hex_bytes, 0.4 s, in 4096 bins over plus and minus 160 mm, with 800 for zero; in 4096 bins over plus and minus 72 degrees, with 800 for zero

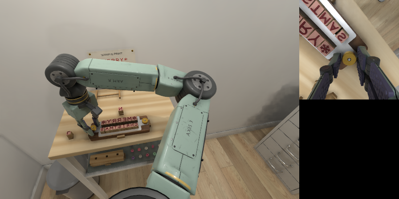R -222 430 308, 0 100 0, -51 0 -86, 30. Base. Camera 473, 0 68 73, 100 0 0

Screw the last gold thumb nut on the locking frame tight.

8058048017FE7FF7B1C0B800800800
